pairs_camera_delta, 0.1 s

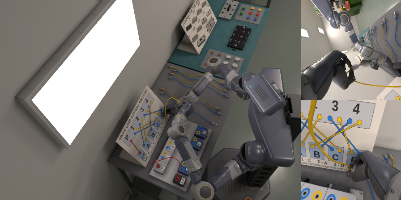R 115 120 1801, -16 85 51, -82 -40 41, 0, tips 15 35 124, 16 57 126, 7 44 67, -10 41 59, -22 40 54. L 171 22 1516, -30 -46 83, -90 43 -8, 0, tips 17 -35 107, 19 -55 108, 7 -45 63, -10 -43 56, -22 -42 51. Base. Camera 1633, -11 -55 -83

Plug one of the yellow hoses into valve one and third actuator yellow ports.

R: position x=-1 y=-11 z=-33 rotation rx=-0.9 ry=-1.8 rz=-2.9 grip=-1 thumb thumb_x=+1 thumb_y=+5 thumb_z=-1 index index_x=+1 index_y=-5 index_z=-1 middle middle_x=+0 middle_y=+0 middle_z=+0 ring ring_x=+0 ring_y=+0 ring_z=+0 little little_x=+1 little_y=+0 little_z=+0 | L: position x=+15 y=+22 z=+17 rotation rx=+0.7 ry=-1.5 rz=-0.3 grip=+1 thumb thumb_x=+1 thumb_y=-8 thumb_z=-4 index index_x=+1 index_y=+7 index_z=-4 middle middle_x=+0 middle_y=+0 middle_z=+0 ring ring_x=+0 ring_y=+0 ring_z=+0 little little_x=+1 little_y=+1 little_z=+0 | base forward=+0 left=+0 turn_left=+0.0
